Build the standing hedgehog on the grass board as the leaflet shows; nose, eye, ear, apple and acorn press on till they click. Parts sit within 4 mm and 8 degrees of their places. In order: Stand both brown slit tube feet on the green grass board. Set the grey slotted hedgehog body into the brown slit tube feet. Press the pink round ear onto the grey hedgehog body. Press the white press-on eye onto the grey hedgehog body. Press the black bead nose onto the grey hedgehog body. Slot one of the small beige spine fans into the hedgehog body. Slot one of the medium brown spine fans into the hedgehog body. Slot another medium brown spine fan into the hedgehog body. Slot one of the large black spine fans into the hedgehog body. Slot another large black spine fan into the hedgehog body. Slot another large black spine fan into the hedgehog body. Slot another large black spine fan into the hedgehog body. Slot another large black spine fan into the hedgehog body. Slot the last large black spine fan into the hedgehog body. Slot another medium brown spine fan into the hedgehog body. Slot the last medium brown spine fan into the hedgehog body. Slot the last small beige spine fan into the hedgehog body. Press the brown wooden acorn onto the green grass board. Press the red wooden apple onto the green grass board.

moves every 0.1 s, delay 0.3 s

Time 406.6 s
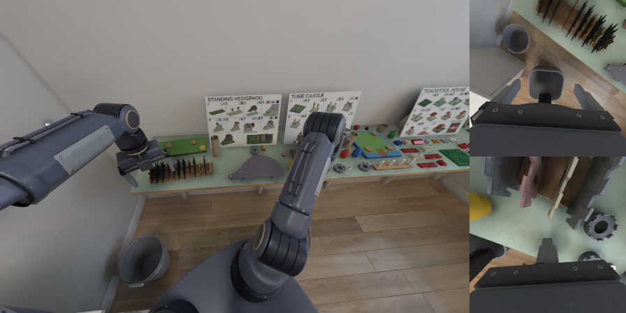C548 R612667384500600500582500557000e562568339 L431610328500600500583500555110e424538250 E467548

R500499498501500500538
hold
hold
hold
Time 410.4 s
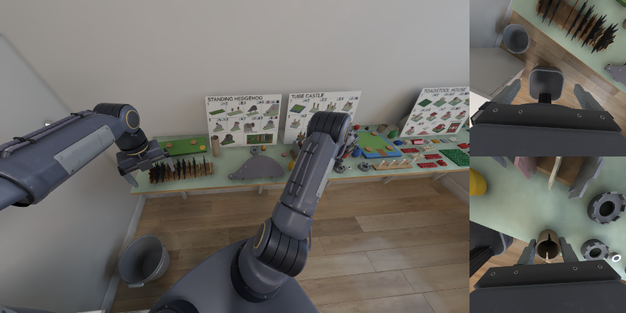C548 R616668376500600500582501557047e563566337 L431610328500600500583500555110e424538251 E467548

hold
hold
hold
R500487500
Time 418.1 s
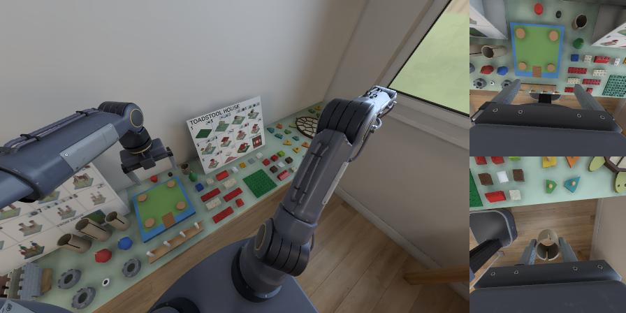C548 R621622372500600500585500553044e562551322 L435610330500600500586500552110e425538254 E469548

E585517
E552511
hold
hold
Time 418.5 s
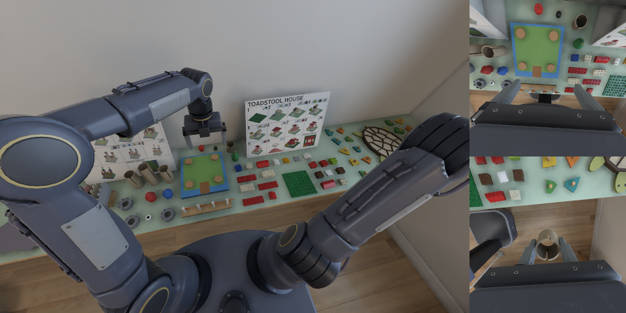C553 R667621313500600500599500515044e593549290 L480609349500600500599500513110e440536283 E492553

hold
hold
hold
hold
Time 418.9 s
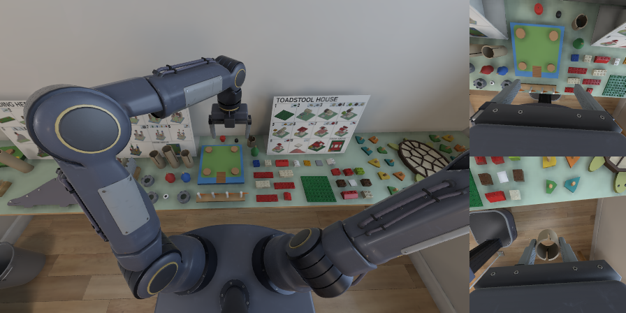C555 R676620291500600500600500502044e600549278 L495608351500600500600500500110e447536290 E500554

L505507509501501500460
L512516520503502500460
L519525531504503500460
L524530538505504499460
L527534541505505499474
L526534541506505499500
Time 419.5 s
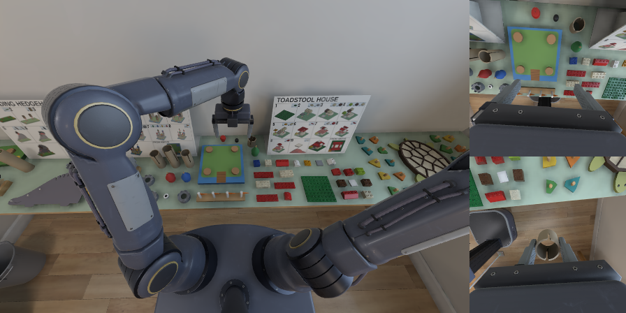C555 R676620291500600500600500502044e600549278 L498612355500600502600500499103e450538294 E500554

L526534542506505499500
L527534543506505499500
L526534541506504499500
L524533535505503499500
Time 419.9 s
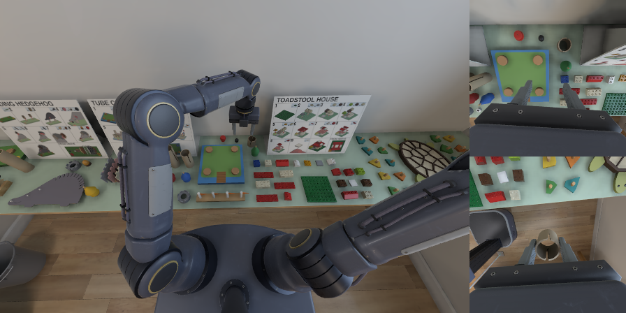C555 R676620291500600500600500502044e600549278 L509626373501600508600500492062e462548308 E500554

L515529523504503500500
L506523511
L500511503
hold
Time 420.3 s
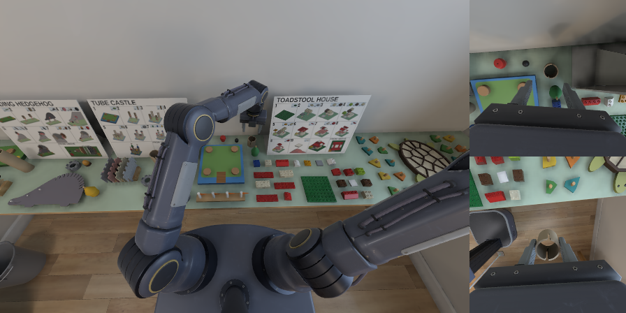C555 R676620290500600500600500502044e600549278 L520641390502599515599500486062e474566320 E500554

hold
hold
hold
hold
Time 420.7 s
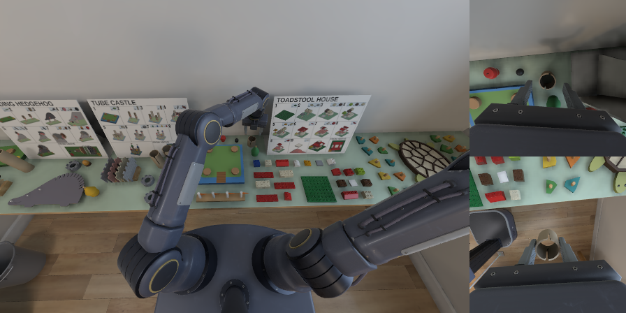C555 R676620290500600500600500502044e600549278 L522648394502598517599501485062e476570322 E500554

L499498498
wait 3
L499511499
L499523500
L499529501
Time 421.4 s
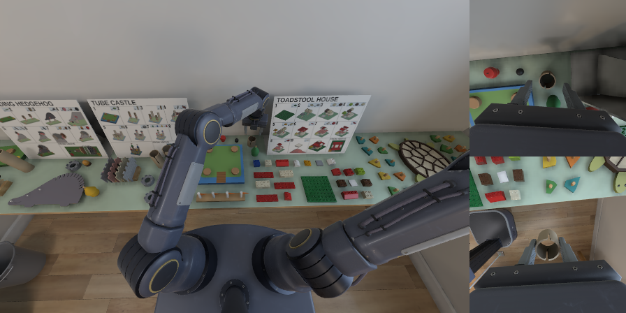C555 R676620290500600500600500502044e600549278 L522647393502598517599501485062e476570322 E500554

L499528500
L499526499
L499521499
L499512499
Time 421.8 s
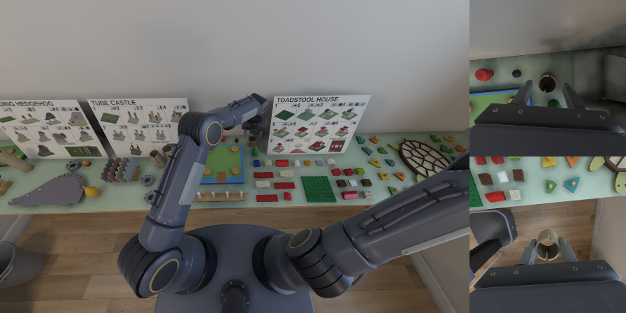C555 R676620290500600500600500502044e600549278 L522656394502598517599501485062e477573323 E500554

hold
hold
L499499499500500499497
L499499499500500499496
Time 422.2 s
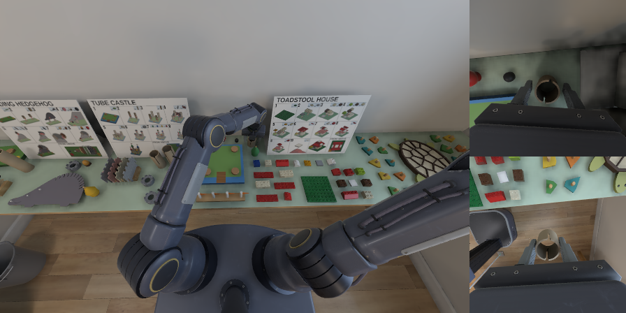C555 R676620290500600500600500502044e600549278 L522665394502598517599501485062e478577325 E500554

L499499499500500500508
L499499499500500500497
hold
hold
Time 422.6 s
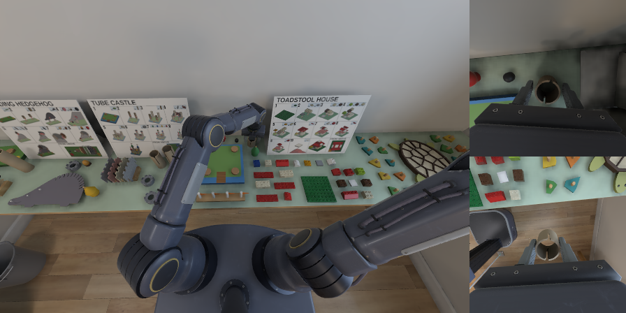C555 R676620290500600500600500502044e600549278 L522665394503598517599500485058e477577325 E500554

hold
L499499499500500500497
hold
L500499499500500500497
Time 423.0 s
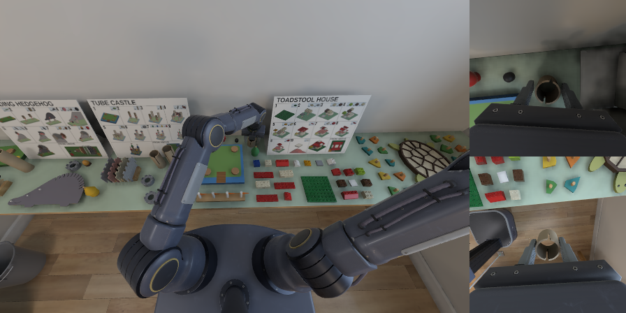C555 R676620290500600500600500502044e600549278 L522665394503598517599500485056e477577325 E500554

hold
L499499499501500500497
hold
L499499499500500500497
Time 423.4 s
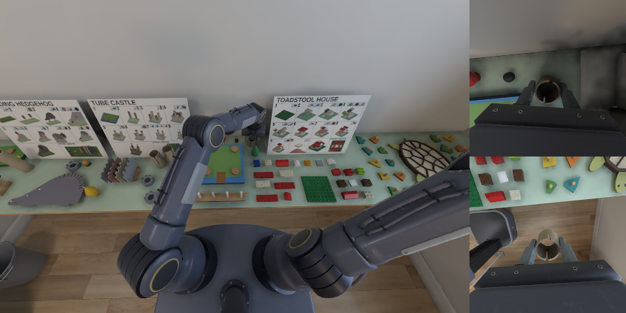C555 R676620290500600500600500502044e600549278 L522665394502599517599500485050e477577325 E500554

hold
L499499499500500500497
hold
hold
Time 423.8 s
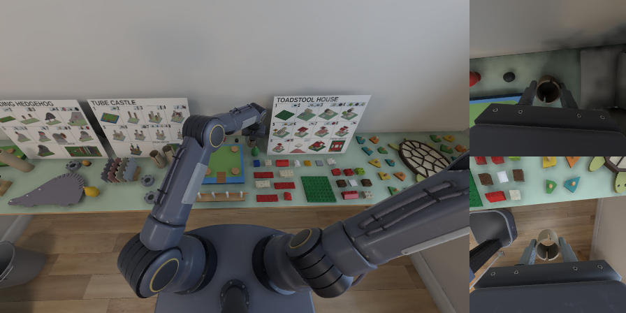C555 R676620290500600500600500502044e600549278 L522665394502598517599500485045e478577325 E500554

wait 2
L499487500
L498473499
L495461495
L489455490
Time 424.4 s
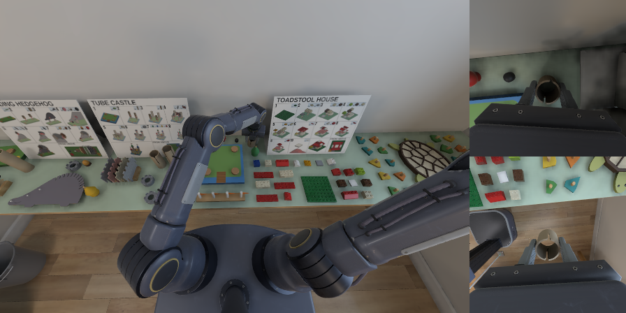C555 R676620290500600500600500502044e600549278 L522665394502598517599501485044e478577325 E500554

L482451487
L475449485
L472449483
L472451481
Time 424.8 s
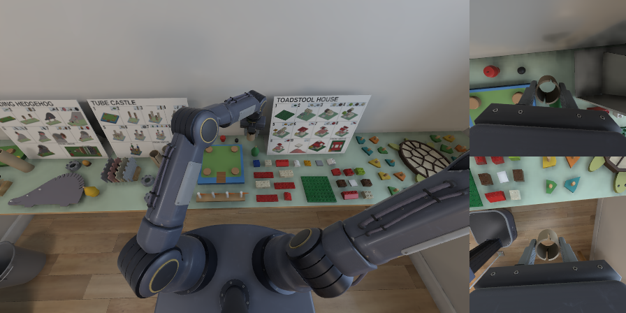C555 R676620290500600500600500502044e600549278 L519647391502598518599500485044e474568321 E500554

L478461478
L486472477
L493485482
L498493486
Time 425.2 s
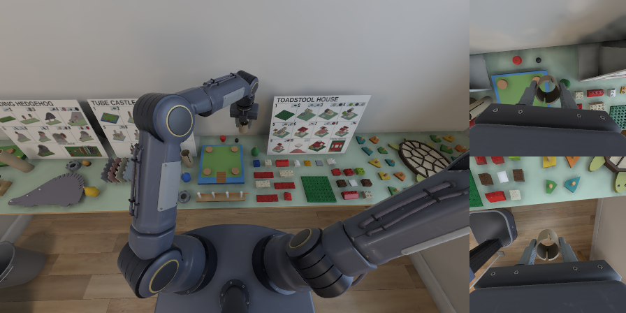C555 R676620291500600500600500502044e600549278 L508626384503598518599500485044e463553312 E500554

L505498483
L513499477
L526499473
L536499473
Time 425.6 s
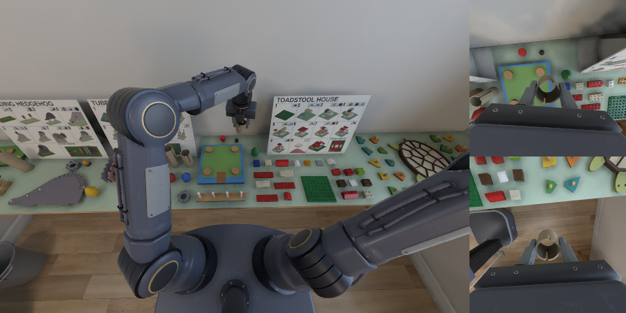C555 R676620291500600500600500502044e600549278 L506620377502598518599500485044e459546305 E500554

L532500480
L523499486
L510499493
hold
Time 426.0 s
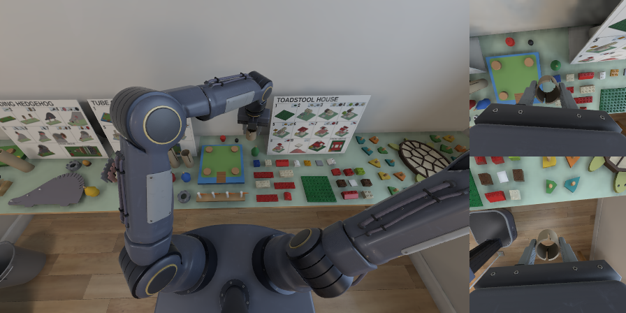C555 R676620291500600500600500502044e600549278 L518620366502598518599501485044e463543301 E500554

hold
hold
hold
B500501500
B500504500
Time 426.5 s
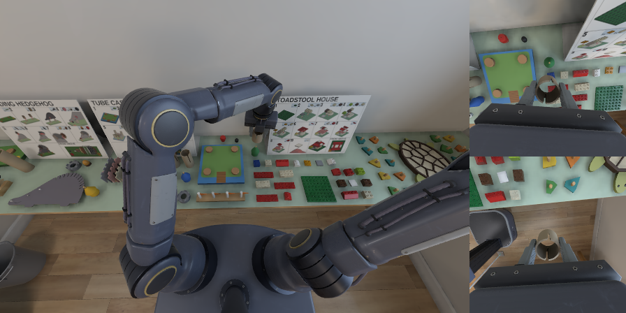C555 R676620291500600500600500502044e600549278 L523620364502598517599501485044e467544300 E500554

B501508501
B501513502
B502518502
B502522502
B502526503
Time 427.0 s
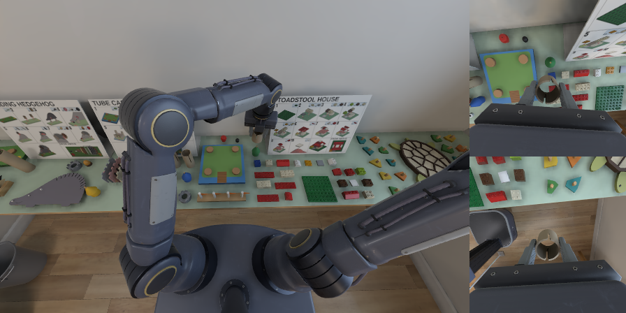C555 R676620291500600500600500502044e599549278 L522620364502598517599501485044e466544300 E500554

B503530504
B503535504
B503539505
B504542505
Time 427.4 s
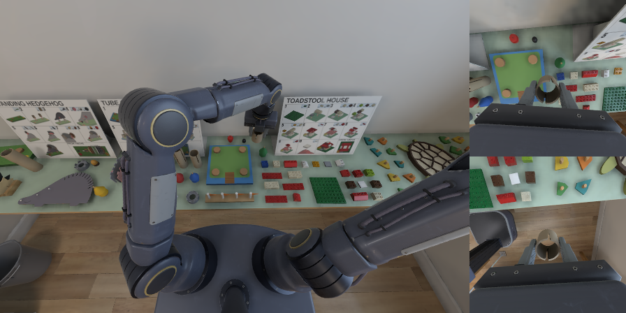C555 R676620291500600500600500502044e599549278 L522620364502598517599501485044e466544300 E500554

B504546505
L499500499 B504550506
B504552507
B505557507
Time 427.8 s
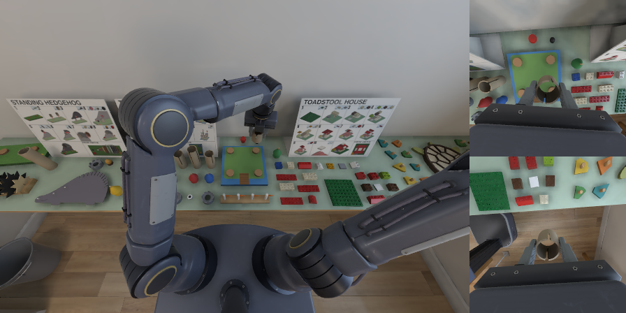C555 R676620291500600500600500502044e599549278 L522620364502598517599501485044e466544300 E500554

B505559507
B506561507
B506564507
B506568508
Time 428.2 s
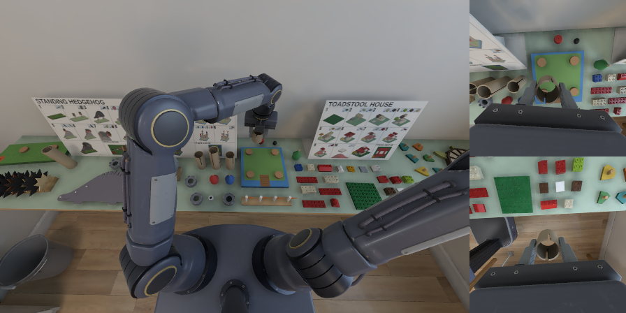C555 R676620291500600500600500502044e599549278 L522620364502598517599501485044e466544300 E500554

B505568508
B506571508
B506571508
B506572509
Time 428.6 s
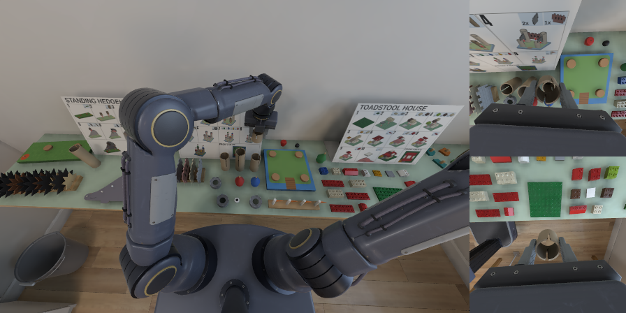C555 R676620291500600500600500502044e600549278 L523620364502598517599500485044e467544300 E500554

B506573509
B506574509
B506574509
L500499499 B506576509
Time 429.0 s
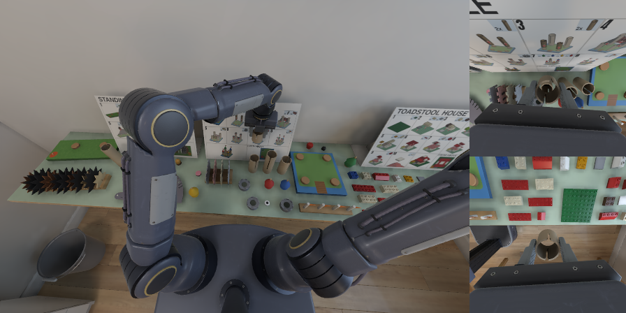C555 R676620291500600500600500502044e599549278 L523620364502598517599501485044e466544300 E500554

B506574508
B506573508
B506571509
B506572509
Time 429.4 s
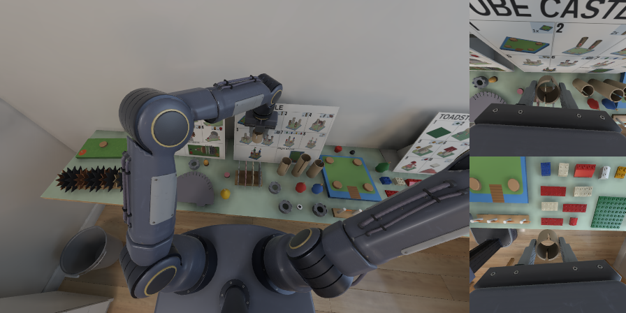C555 R676620291500600500600500502044e600549278 L523620364502598517599500485044e467544300 E500554

B506571508
B506568508
B506567508
B505565507
